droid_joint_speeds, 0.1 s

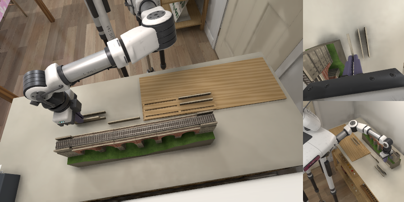R joints 11 106 92 90 74 88 14, 546 -461 114, 0 -1 -100, -92 40 -1, 4. Torso joints 580. Base. Camera 932 -302 670, -46 16 -87, 52 85 -12

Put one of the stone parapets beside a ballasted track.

[-0.10, 0.19, -0.19, -0.39, -0.17, 0.31, 0.40, 0.95, 0.000, 0.000, 0.000, 0.00]
